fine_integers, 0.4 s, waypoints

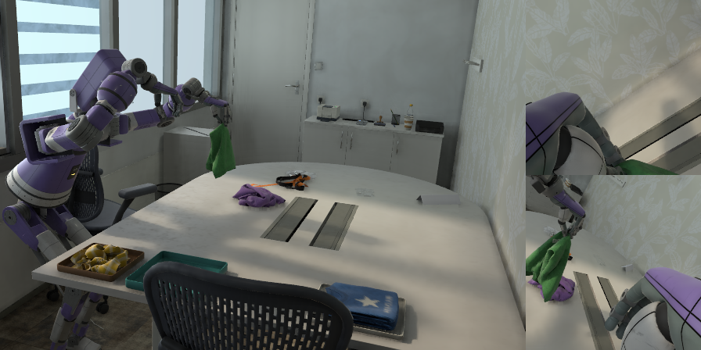R 501 -44 473, 13 16 -98, 61 77 21, 27, tips 15 26 124, 21 68 125, 4 67 125, -13 69 122. L 575 355 388, 34 2 -94, -94 -6 -34, 0, tips 16 -35 125, 20 -50 126, 8 -49 126, -13 -47 122. Base. Camera 1395 -1845 782, -27 93 -26, 96 29 6
50060,-4426,47294,10012,28886,3047,2697,1490,2561,12436,2112,6782,12537,381,6734,12543,-1293,6856,12197,57459,35481,38828,-20950,19564,-3437,0,1583,-3543,12524,1989,-5025,12550,791,-4934,12635,-1285,-4740,12184,0,0,0

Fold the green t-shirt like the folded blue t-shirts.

50107,-4480,47268,10016,28892,3053,2678,1484,2575,12434,2139,6929,12517,379,6729,12545,-1291,6860,12194,57455,35413,38928,-21019,19461,-3414,0,1813,-6688,11120,1939,-3241,11789,455,-3996,12109,-1282,-4725,12176,-6,1103,0
